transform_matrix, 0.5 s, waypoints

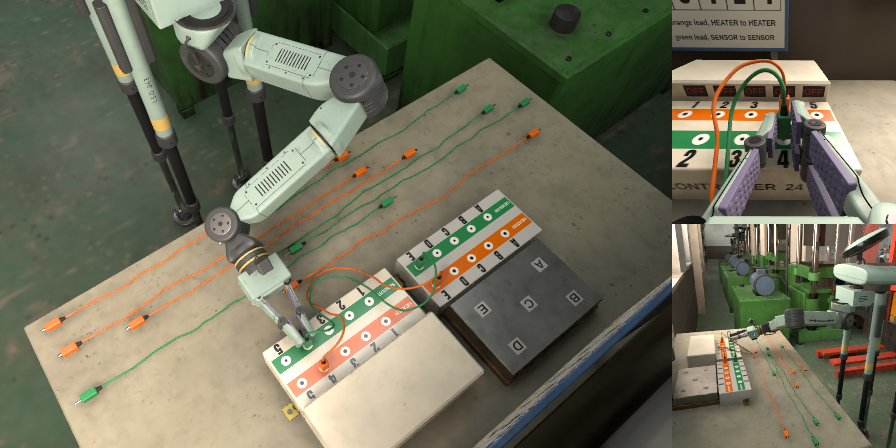R 823 -191 90, 98 0 -20, 1 -100 0, 13. Base. Camera 1114 -345 1009, -41 32 -86, 60 80 1
matrix: 0.202 0.005 0.979 0.823 0.002 -1.000 0.005 -0.191 0.979 0.001 -0.202 0.090; gripper: 0.013
base: 0.000 0.000 0.000

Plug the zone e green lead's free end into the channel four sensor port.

matrix: 0.209 0.003 0.978 0.824 0.003 -1.000 0.003 -0.192 0.978 0.003 -0.209 0.078; gripper: 0.000
